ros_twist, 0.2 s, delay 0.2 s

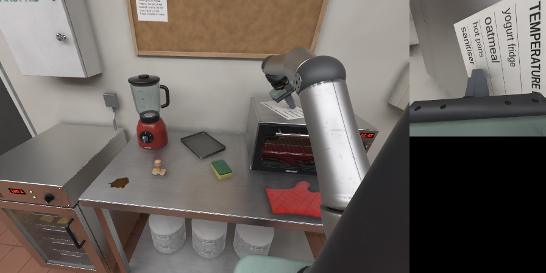R 687 -33 275, 16 -59 -79, -21 76 -62, 0. Base. Camera -162 269 579, 86 10 -51, 12 -99 1

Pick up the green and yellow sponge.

twist: {linear: {x: -0.003, y: 0.001, z: 0.095}, angular: {x: 0.00, y: 0.00, z: 0.00}}
gripper: {position: 0.000}
cmd_vel: {linear: {x: 0.000, y: 0.000}, angular: {z: 0.00}}
